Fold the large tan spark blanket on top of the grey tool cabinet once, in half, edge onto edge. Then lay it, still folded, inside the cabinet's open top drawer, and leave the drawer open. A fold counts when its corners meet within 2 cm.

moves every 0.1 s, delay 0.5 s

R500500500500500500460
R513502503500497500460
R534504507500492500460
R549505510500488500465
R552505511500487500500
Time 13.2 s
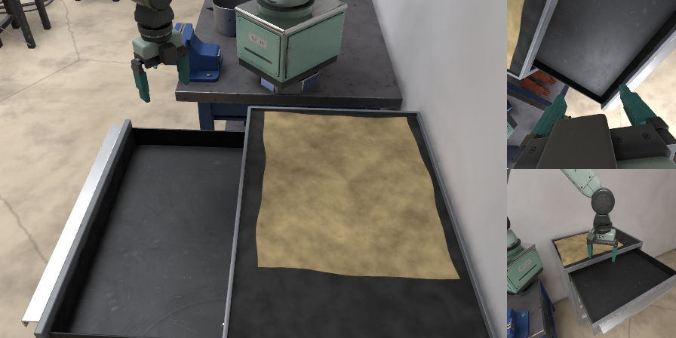C543 R450646472500600500426500433094e487534522

R554506511500486500500
R553507511500487500500
R554507511500487500500
R553506511500487500500
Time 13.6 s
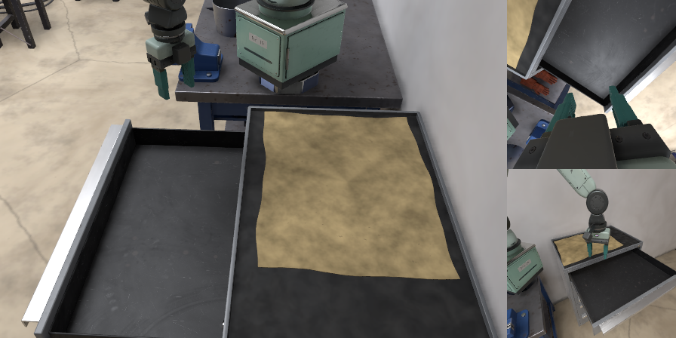C543 R459647474500600500431500428054e489532523

R553506511500487499500
R553507510501487499500
R552508509501487500500
R552508510500487500500
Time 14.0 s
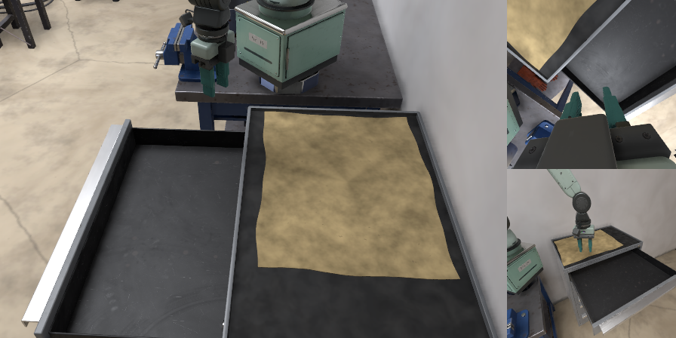C543 R481650479499600500446499416040e498527526

R552507510500487499500
R554506510500486499500
R553507510500486500500
R552509511500487500500
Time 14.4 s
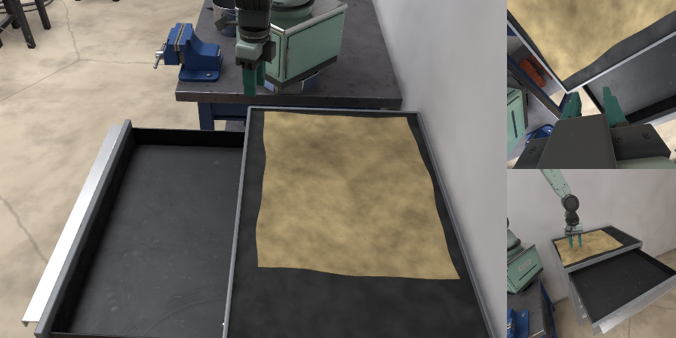C543 R503653483500600500463500407040e507525527

R548514510500489500500
R543519508500492499500
R534523506500496499500
R529527506
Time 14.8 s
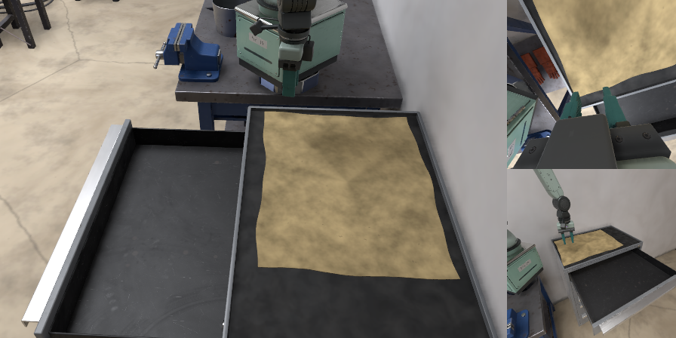C543 R522655487500600500479500402040e517524526

R524529505
R523530505
R516523503
R508511502
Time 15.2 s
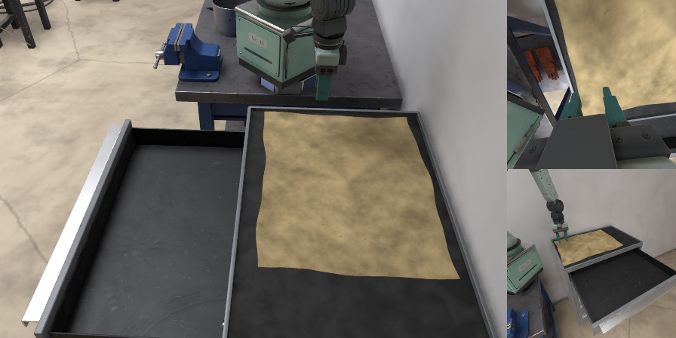C543 R543662492500600500495500400040e529527522

hold
hold
R499502499
R498515499
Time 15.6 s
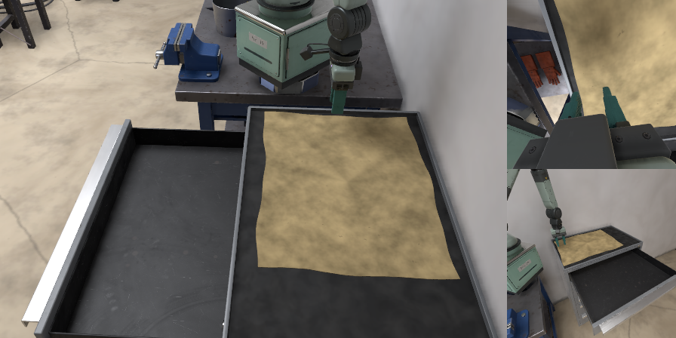C543 R554674494500600500496500400040e541535513

R498527499
R499527499
R500517499
R500508500
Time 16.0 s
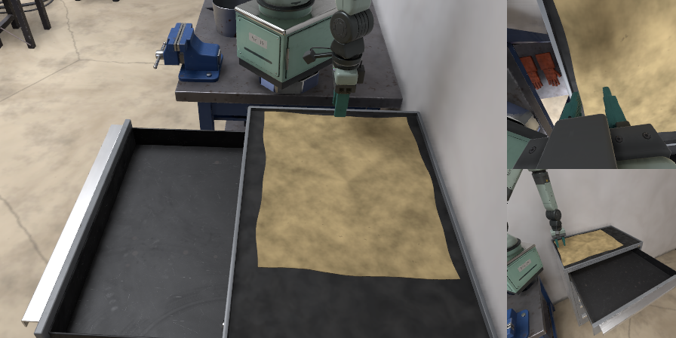C543 R554675494500600500496500400040e544537512

hold
hold
R500502501500500500490
R500502501500500500490
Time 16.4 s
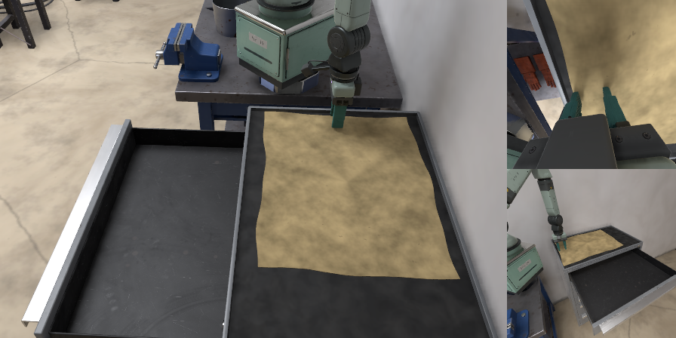C543 R554684494500600500496500400040e547544506

R500502502500500500490
R500502502500500500490
R500502502500500500490
R500503502500500500490
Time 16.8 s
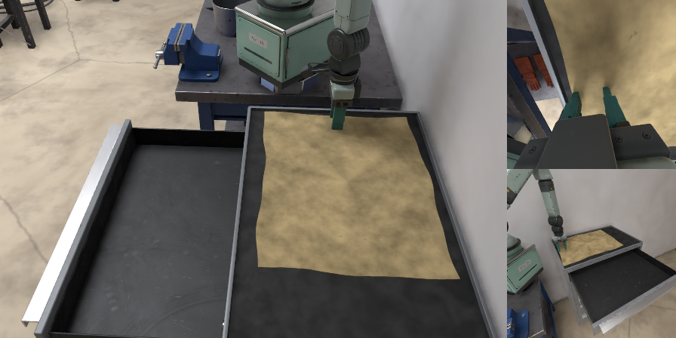C543 R554685494500600500496500400040e548545505

R501503502500500500490
R500503502500500500495
R500503502500500500495
R500501501
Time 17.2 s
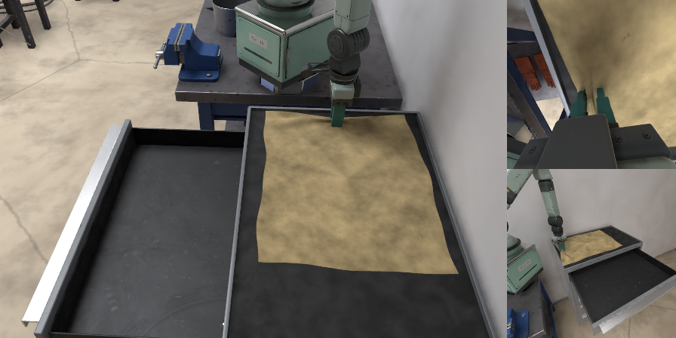C543 R554685494500600500496500400020e548545505

R500493498
R500482491
R499471479
R498464468
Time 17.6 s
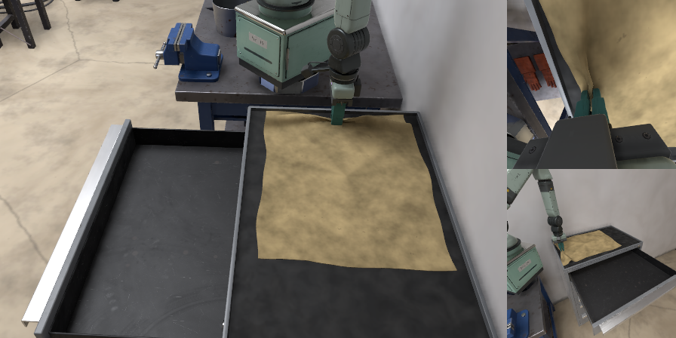C543 R554685495500600500496500400008e549545505

R498461461
R498460460
R499460460
R499462461
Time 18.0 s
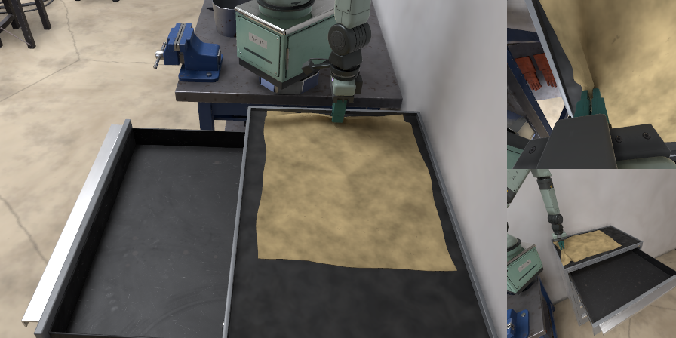C543 R554682494500600500496500400008e546543506

R498464457
R497469454
R496477450
R496485449
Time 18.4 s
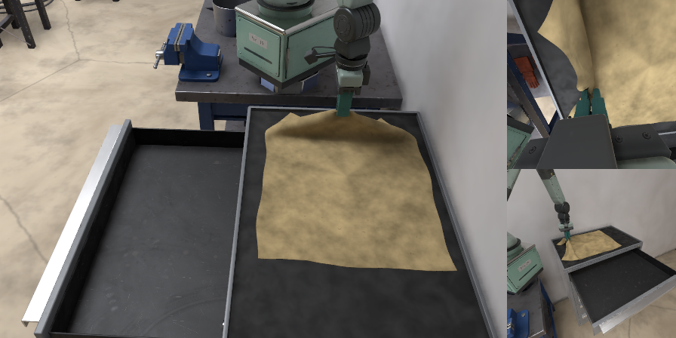C543 R553665477500600500496500400008e535535511

R496494446
R497503446
R497514448
R497523452
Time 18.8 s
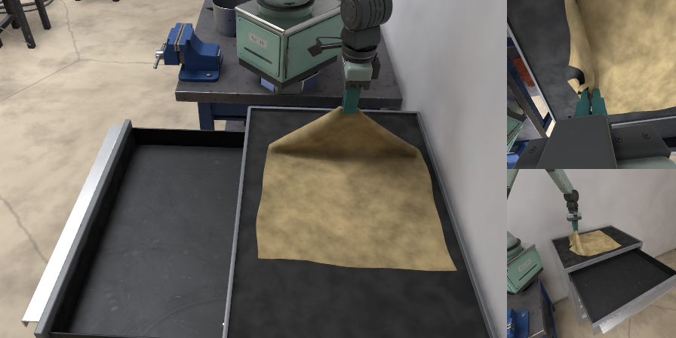C543 R553650459500600500496500400008e529533512

R498531455
R499533459
R499535460
R498535462
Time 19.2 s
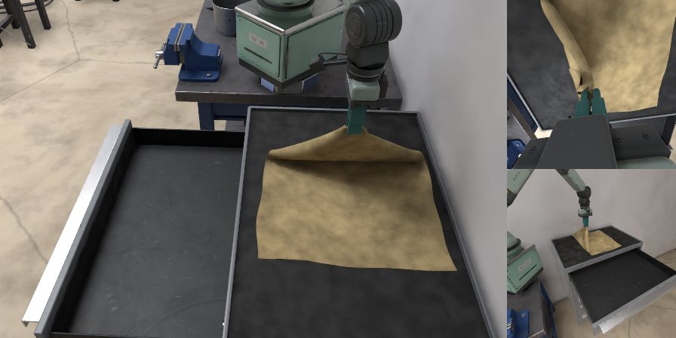C543 R552649437500600501496501400008e528542502

R498523476
R499509491
hold
R500500500499500500500
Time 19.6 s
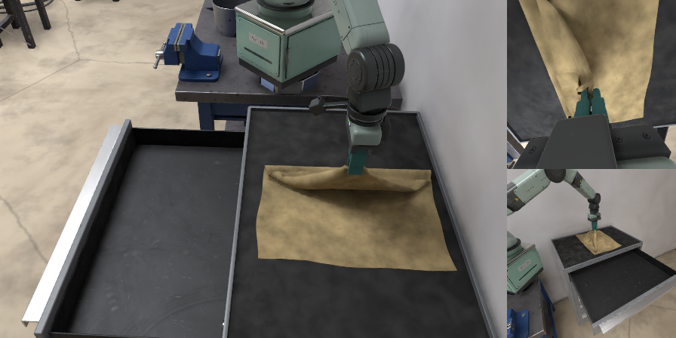C543 R551661419500600501496501400008e529561489

hold
hold
hold
hold
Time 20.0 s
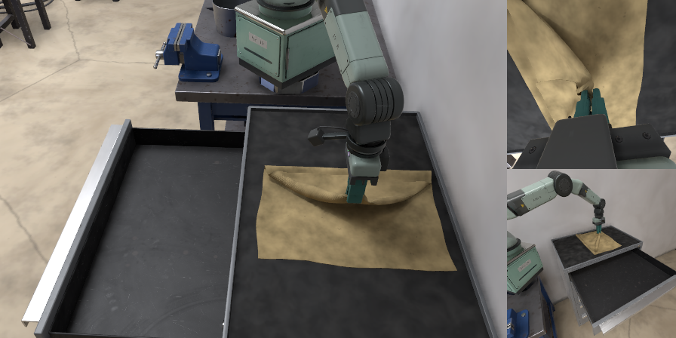C543 R550669411500600501496501400008e531576482

R500505486497500500500
R500511474494500499500
R500519474494500499500
R500522479496501499500
R500527485
R500527489499500500500
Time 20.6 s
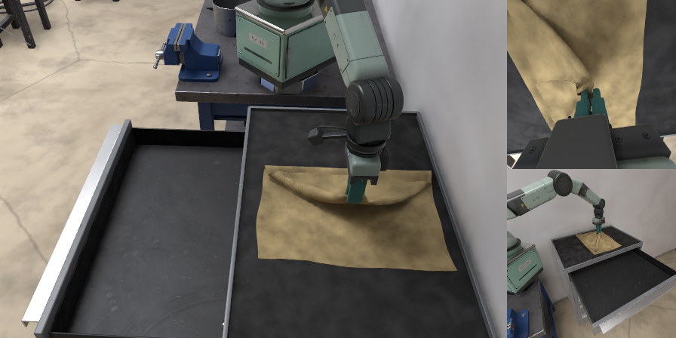C543 R550669411500600500496500400008e531575483

R500518494
hold
R500500499499500500500
R500500500
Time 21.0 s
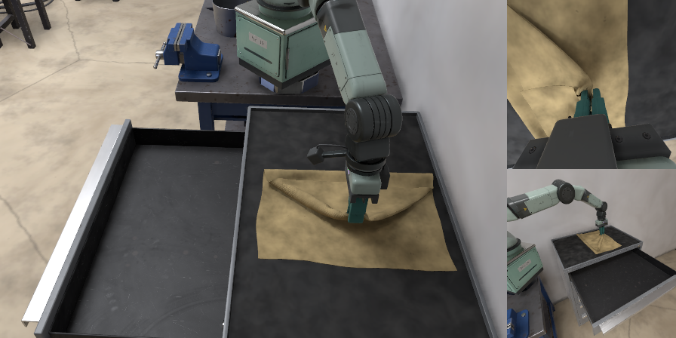C543 R550675401501600493495493400008e532587479

hold
hold
hold
R499500499
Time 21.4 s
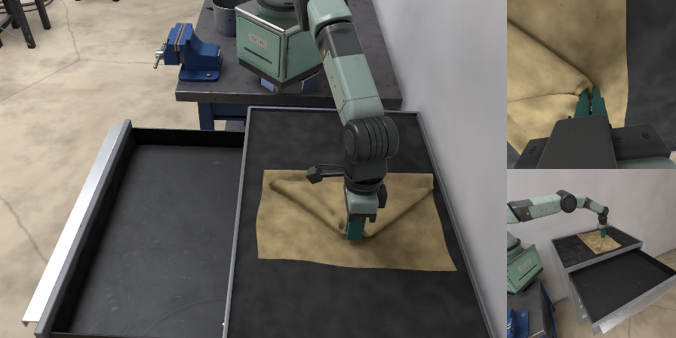C543 R550683398501600493495493400008e533597478

R497500497499500500500
R495500496498500500500
R494500496
hold
hold
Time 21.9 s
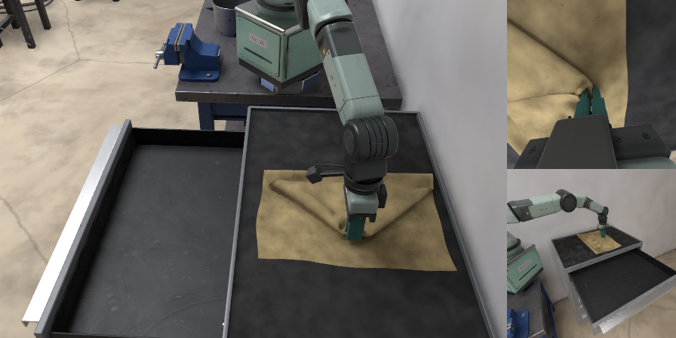C543 R550683398501600492495492400008e533596478

hold
R500497500500500500515
R500493500
R500489502
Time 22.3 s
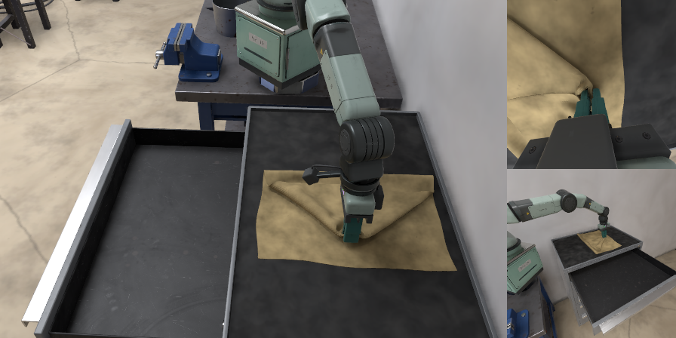C543 R549682397501600490495490401008e532596478

R500487505
R501480513
R502476523
R504481536502500500500
R507493549505500500500
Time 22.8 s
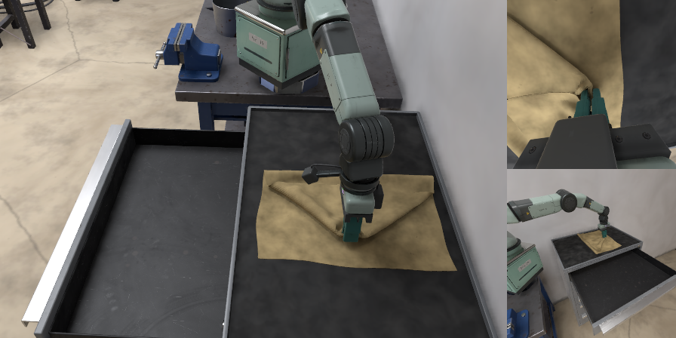C543 R548682397501600490495490401008e532595478

R508501555506500501500
R508504554506500501500
R507511548505500501500
R506518539504500500500
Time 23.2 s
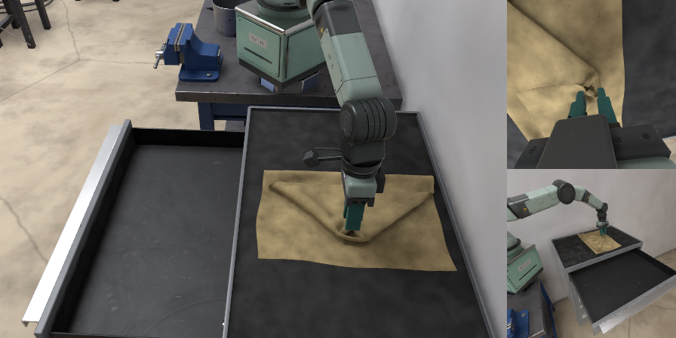C543 R549675400501599490495490401023e530582480

R505525527
R502528516
R501523507
R500514504
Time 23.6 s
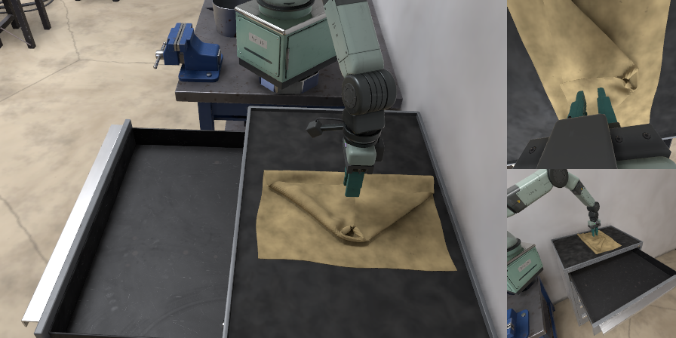C543 R551673423500600496495496400023e531564487

R500506506
R499504514
R498503526
R497503536
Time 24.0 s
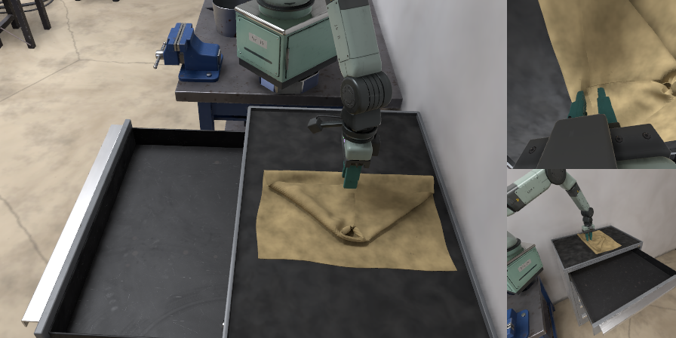C543 R553682435500600500495500400023e533564488

R496504541
R496504542
R496503543502500501500
R496502540
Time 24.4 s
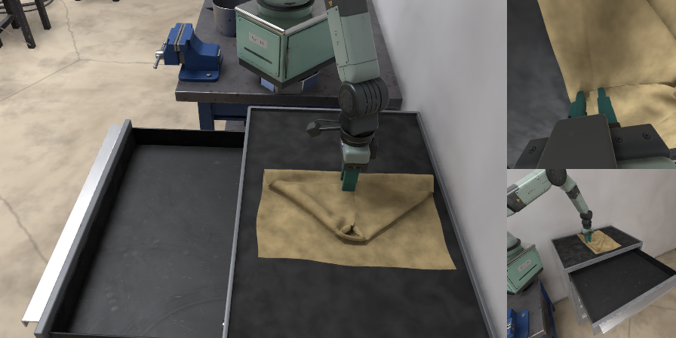C543 R553685437500600499495499400023e533564488

R496501534
R497498526
R498487511
R499475497
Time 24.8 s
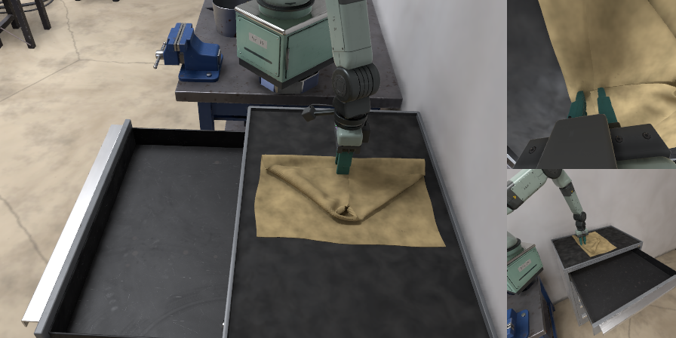C543 R552685452501600498495498400023e534556492

R499462487
R499459484
R500472488
R500489495
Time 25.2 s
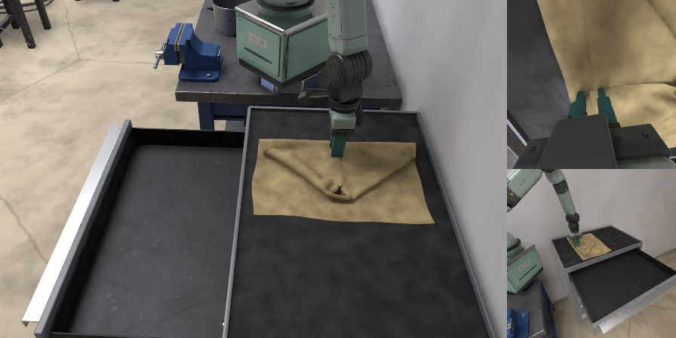C543 R550685464500600499495499400023e536551496

hold
hold
R499504500500508500500
R498508500500515500500
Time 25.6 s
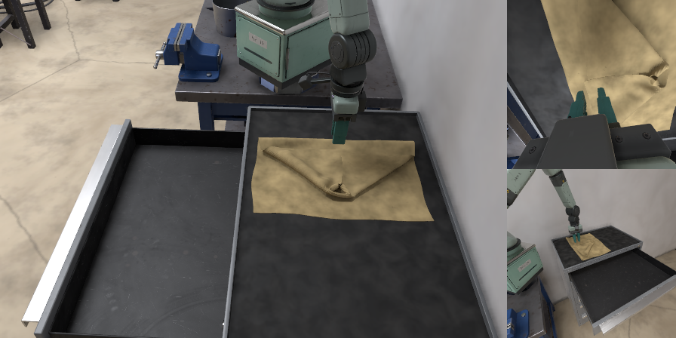C543 R550671462500600500496500400023e532543502

R498510500500519500500
R498510499500519500500
R498510499500519500500
R497510500500519500500
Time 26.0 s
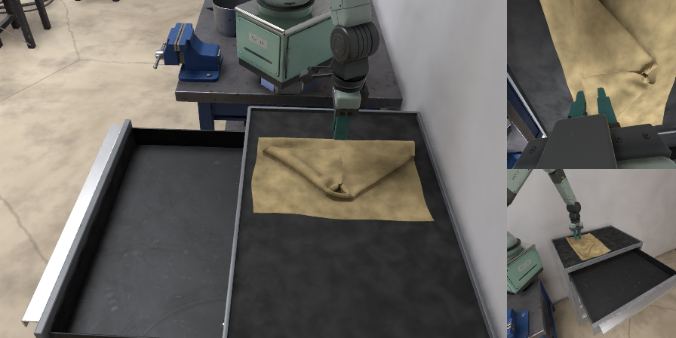C543 R550668461500600500495500400023e531542503

R497510500500519500500
R497510500500519500500
R498510499500519500500
R498511500500518500500
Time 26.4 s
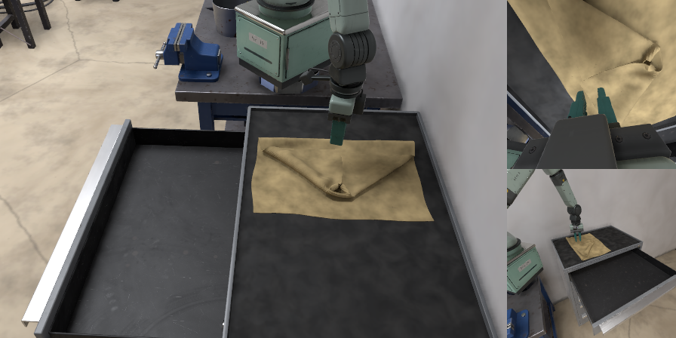C543 R549672461500600500472500404023e533544502

R498514500500516500500
R498516500500512500500
R500516500500506500500
R500513500
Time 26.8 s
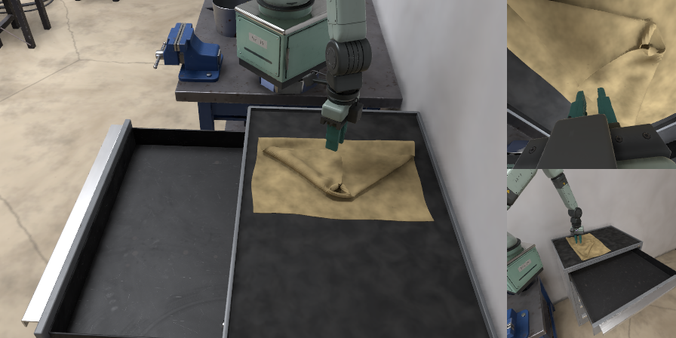C543 R547676460500600500444500417023e536546500

R500508500
R500503500
hold
hold
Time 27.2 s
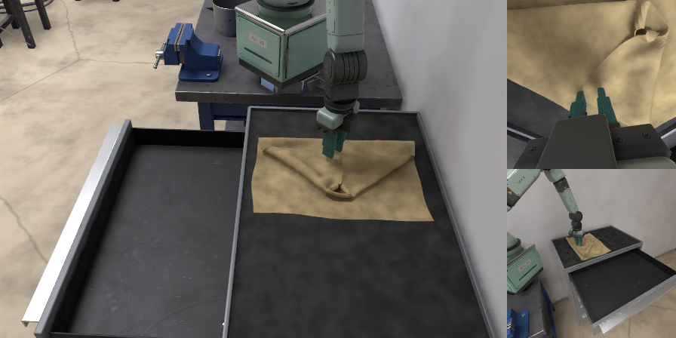C543 R547682460500600501429500429023e538550497

R499502500500500500490
R499502499500500500490
R498502499500500501490
R498501499500500501490
R498502499500500500493
R498502499500500500494
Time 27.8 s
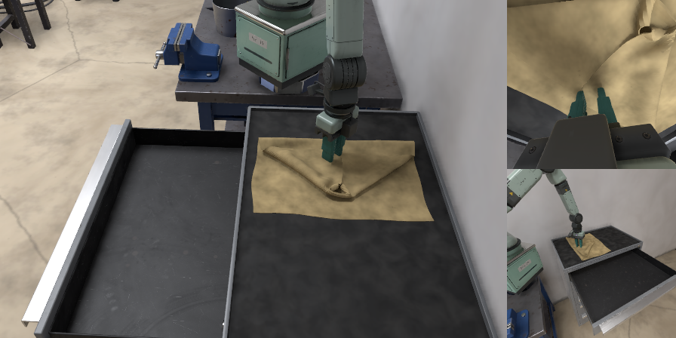C543 R547685460500600501428501430023e538553496

R498501499
R498501498500500501495
R496496497
R495489496
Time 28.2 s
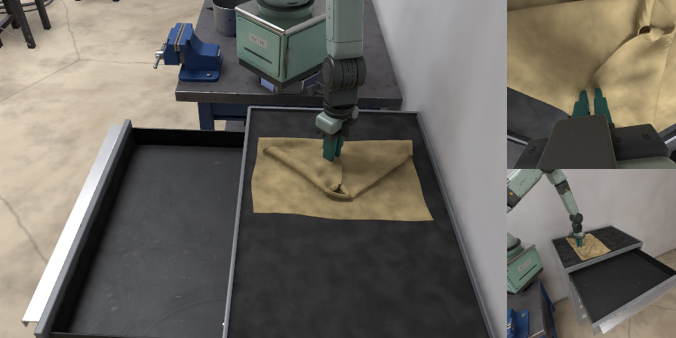C543 R546685460500600501428500430012e538553496

R493481493
R492478492
R494485494
hold
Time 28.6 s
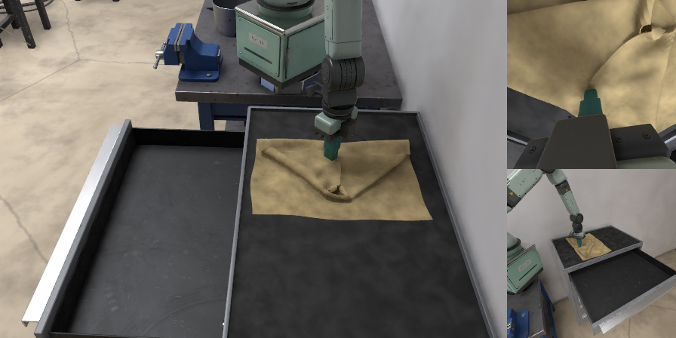C543 R546685459500600501428500431000e538553495

hold
hold
R502513503500498500525
R504524506500497500500
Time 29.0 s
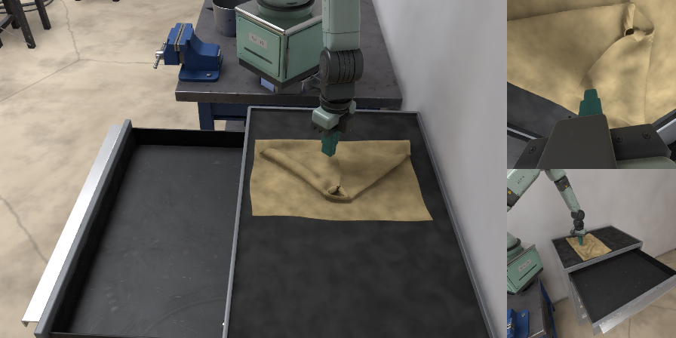C543 R543678457500600500428500430000e536549498

R504523505
R502514502
R500507500
hold
hold
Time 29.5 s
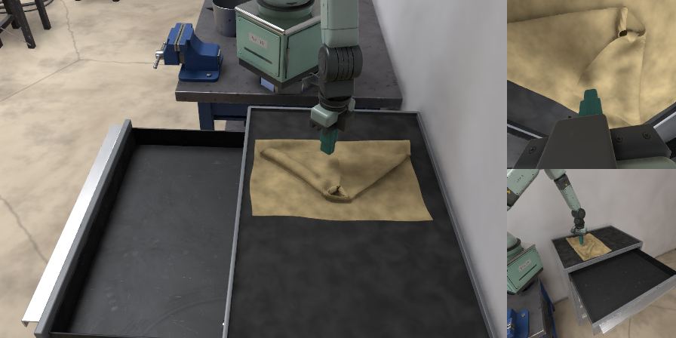C543 R543678457500600500429500430000e535549498

hold
R499503500500500500490
R499503500500500500490
R498502499500500500490
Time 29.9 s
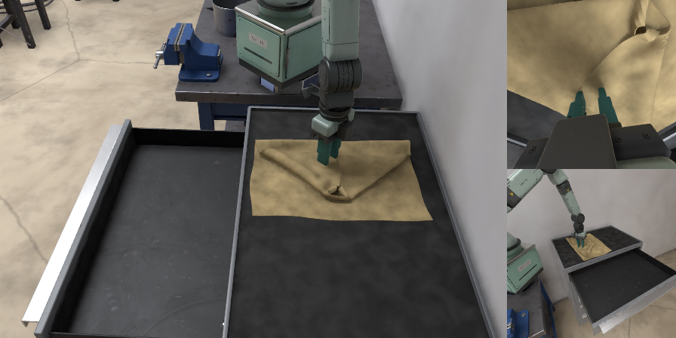C543 R544685458500600500430500429025e536553495

R498502499500500501492
R498502498500500501493
R498502499
R497503498500500500495
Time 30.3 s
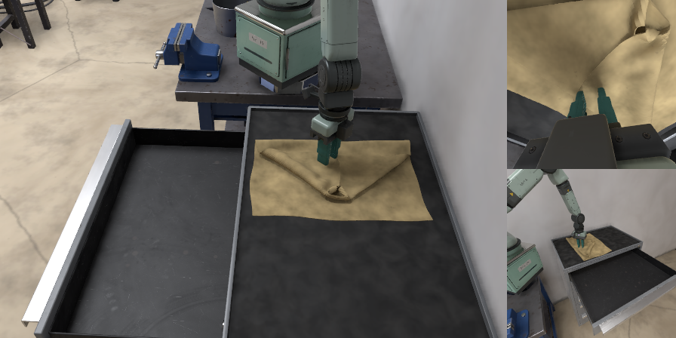C543 R544685458500600501430501428017e536553495

R497501498
R497496498
R495489496
R493481493
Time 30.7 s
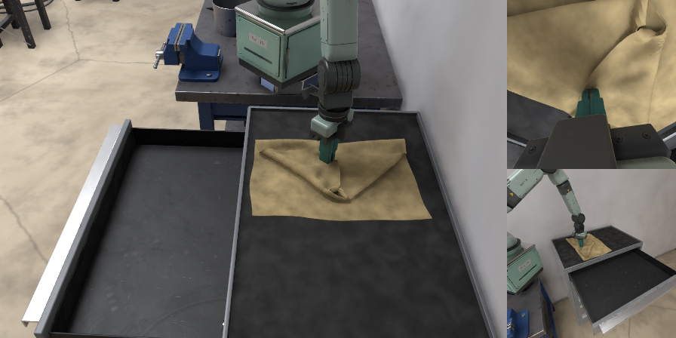C543 R543685457500600501430500428005e536553494

R491478491
R494484494
hold
hold
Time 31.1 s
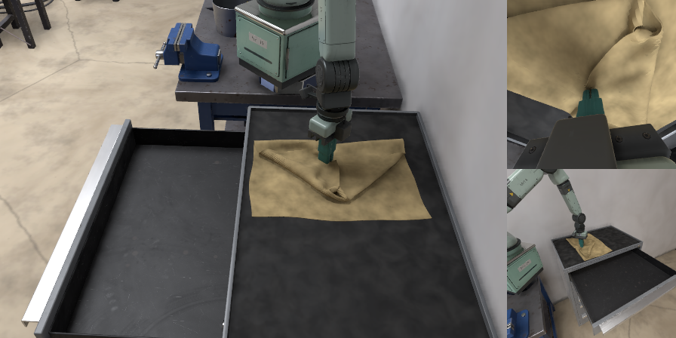C543 R542684457500600501430501428002e535553494

hold
hold
hold
R492488491
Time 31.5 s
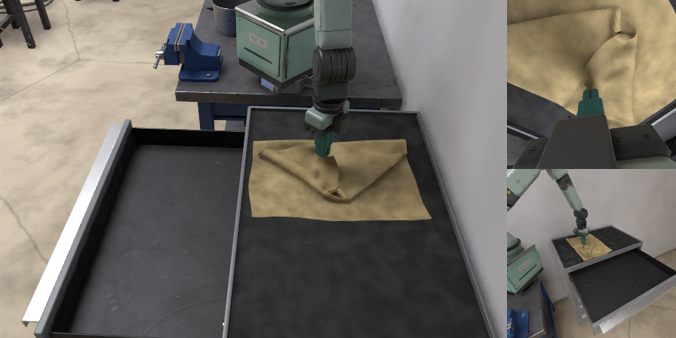C543 R539677454500600501430500428002e532549497

R484475483e492491507
R477470477
R474473474
R471484472
R471495470
R473511472
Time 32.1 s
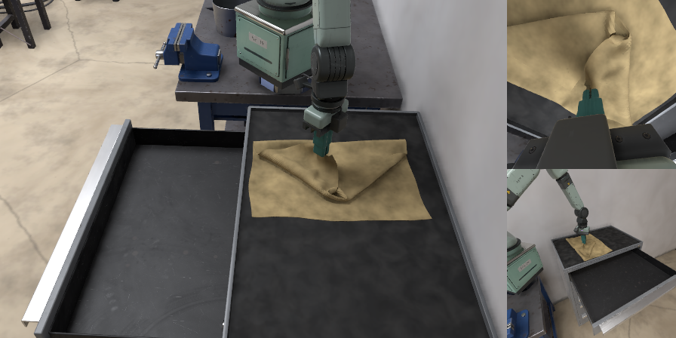C543 R537673451500600500430500428002e531548498

R476521475
R478527478
R478527478
R481523481
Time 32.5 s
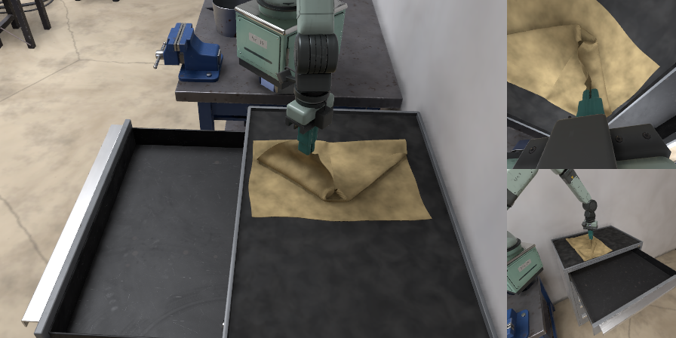C543 R527664441500600501430501428002e525546498

R484518483
R485515485
R487513487
R492507492
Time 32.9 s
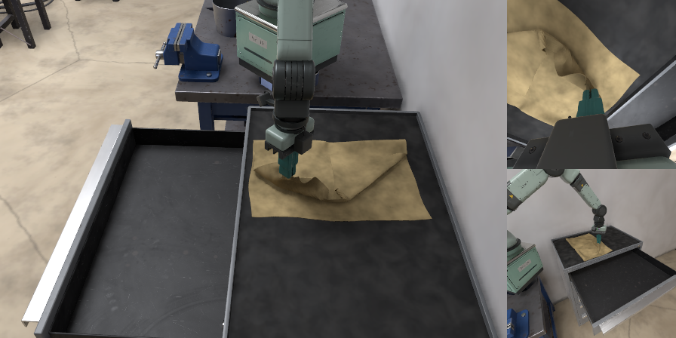C543 R517673430500600501430501428002e519557491

R498503497
R500500499499500500500
hold
hold
